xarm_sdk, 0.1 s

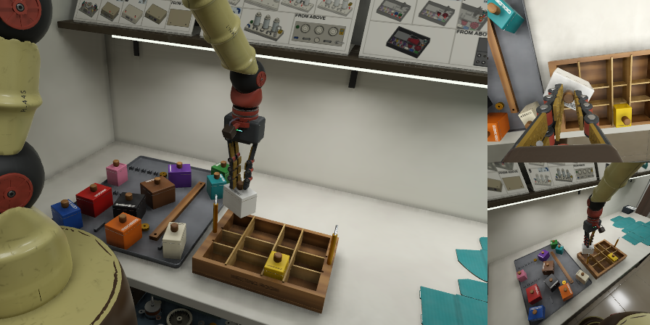R 584 61 1050, 0 0 -100, 36 -93 0, 18. Base. Camera -55 -549 1545, 65 61 -45, 71 -70 6
arm.set_servo_cartesian([584.5, 60.7, 1049.6, -179.9, -0.3, 20.8])
arm.set_gripper_position(117)
base.move(0.0, 0.0, 0.0)

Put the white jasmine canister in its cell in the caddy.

arm.set_servo_cartesian([576.4, 29.2, 1050.2, -179.9, -0.2, 30.8])
arm.set_gripper_position(1)
